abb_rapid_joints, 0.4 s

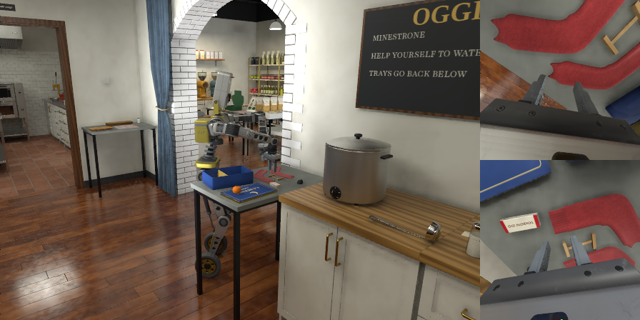R joints 106 59 -120 95 -77 67 -9, 459 -309 92, 2 13 -99, -64 76 9, 40. L joints 95 12 -104 100 88 -70 71, 397 -36 93, 8 -11 -99, -30 -95 8, 55. Torso joints 445. Base. Camera 469 -2540 743, -10 96 -25, 99 10 0
T_ROB_R: MoveAbsJ [105.5,59.5,-120.4,95.5,-77.3,67.4,-9.1], vmax, fine, tool0;
T_ROB_R: g_MoveTo 40.0;
T_ROB_L: MoveAbsJ [94.5,12.1,-104.1,99.6,88.0,-69.7,70.7], vmax, fine, tool0;
T_ROB_L: g_MoveTo 54.9;
Set_torso [445.2];
Set_base [0.0,0.0,0.0];

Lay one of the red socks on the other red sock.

T_ROB_R: MoveAbsJ [98.3,57.6,-121.4,92.7,-79.8,60.4,-9.8], vmax, fine, tool0;
T_ROB_L: MoveAbsJ [88.9,10.6,-108.2,97.4,81.8,-65.3,71.9], vmax, fine, tool0;
Set_torso [446.4];
